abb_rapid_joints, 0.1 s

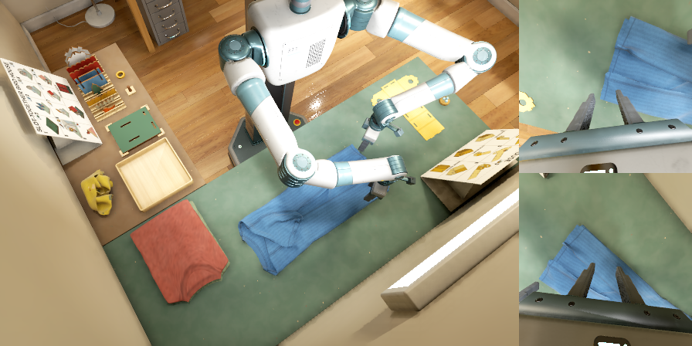R joints 85 3 -101 78 88 -78 34, 614 84 130, 0 -1 -100, 67 -74 0, 50. L joints 88 43 -114 134 -110 73 -49, 415 187 111, 0 0 -100, 59 -81 0, 50. Torso joints 789. Base. Camera 805 -501 1452, -32 16 -94, 43 91 1
T_ROB_R: MoveAbsJ [85.4,2.6,-101.2,77.6,87.7,-78.1,33.8], vmax, fine, tool0;
T_ROB_R: g_MoveTo 50.2;
T_ROB_L: MoveAbsJ [87.9,42.5,-113.9,134.0,-109.6,73.1,-49.3], vmax, fine, tool0;
T_ROB_L: g_MoveTo 50.4;
Set_torso [789.2];
Set_base [0.0,0.0,0.0];

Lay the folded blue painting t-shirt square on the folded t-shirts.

T_ROB_R: MoveAbsJ [83.8,-3.0,-100.9,72.6,86.7,-78.2,45.0], vmax, fine, tool0;
T_ROB_L: MoveAbsJ [87.0,41.9,-115.5,134.6,-111.8,72.3,-56.5], vmax, fine, tool0;
Set_base [0.1,0.2,0.0];
